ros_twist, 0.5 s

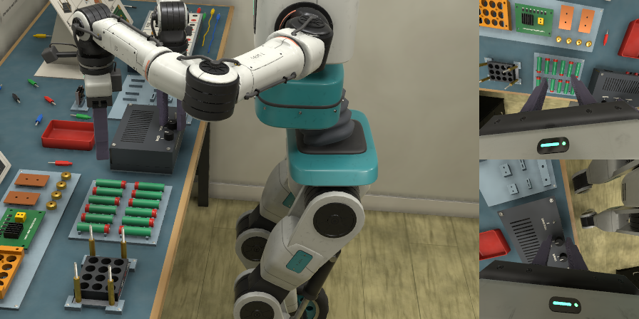R 324 54 81, 0 0 -100, -90 44 0, 36. L 443 298 161, 0 0 -100, 22 -98 0, 60. Base. Camera 178 1660 984, -1 -85 -53, -100 -1 4

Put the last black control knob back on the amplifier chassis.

right_twist: {linear: {x: -0.004, y: -0.081, z: 0.066}, angular: {x: 0.00, y: 0.01, z: 0.00}}
right_gripper: {position: 0.036}
left_twist: {linear: {x: 0.000, y: 0.000, z: 0.000}, angular: {x: 0.00, y: 0.00, z: 0.00}}
left_gripper: {position: 0.060}
cmd_vel: {linear: {x: 0.000, y: 0.000}, angular: {z: 0.000}}
